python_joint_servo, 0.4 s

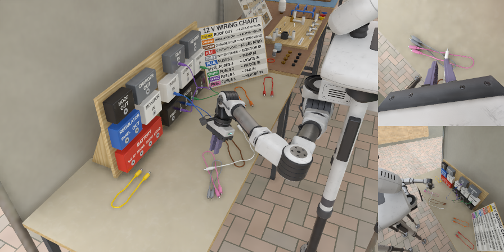R joints -95 93 82 134 99 97 79, 573 218 128, 14 26 -96, 89 -46 1, 16. Torso joints 658. Base. Camera 145 1166 1051, 39 -69 -61, -88 -46 -4
arm.servo_j([-1.662, 1.622, 1.425, 2.337, 1.724, 1.693, 1.387])
arm.gripper.move(0.016)
torso.move(0.658)
base.move(0.000, 0.000, 0.000)

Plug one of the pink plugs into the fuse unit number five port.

arm.servo_j([-1.690, 1.674, 1.510, 2.279, 1.746, 1.668, 1.191])
torso.move(0.660)
